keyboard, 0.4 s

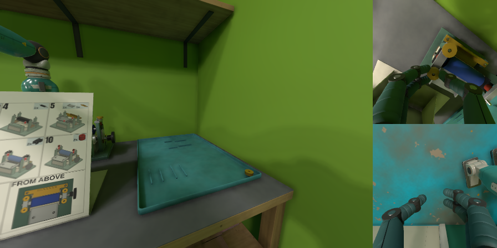R 98 699 -466, 0 100 0, -41 0 91, 33, tips 0 -26 146, 12 24 147, -12 24 147. L -532 71 472, 0 100 0, 62 0 79, 13, tips 0 15 144, 12 -16 146, -12 -15 146. Base. Head 46 11. Camera 1046, 0 19 98, 100 0 0

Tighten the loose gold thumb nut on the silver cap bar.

L> s2 e50 x13
